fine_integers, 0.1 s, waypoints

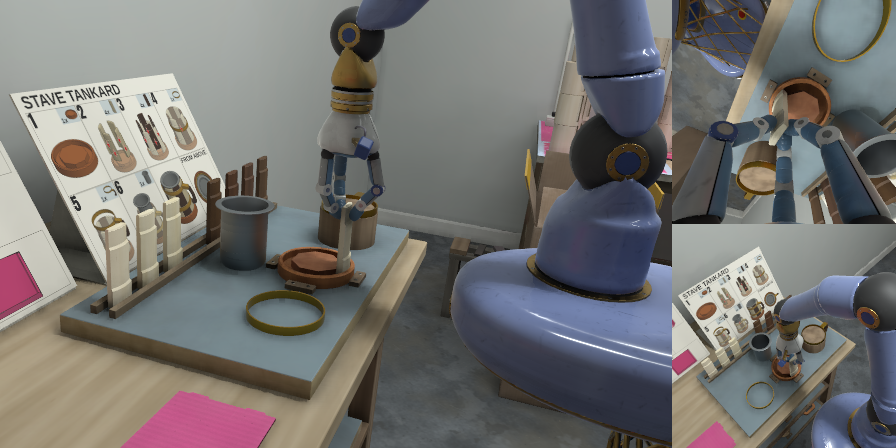R 412 0 935, -1 0 -100, 100 -1 -1, 4, tips 0 -18 145, 5 3 145, -5 3 145. Base. Camera 179 833 1220, 26 -91 -33, -95 -31 9
41232,-27,93530,-22275,-22035,154,383,0,-1760,14526,516,317,14464,-511,331,14466,0,0,0

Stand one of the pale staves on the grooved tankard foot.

41236,-14,93504,-22277,-22045,144,233,0,-1300,14086,-225,-110,13786,227,-114,13808,-12,-8,-4
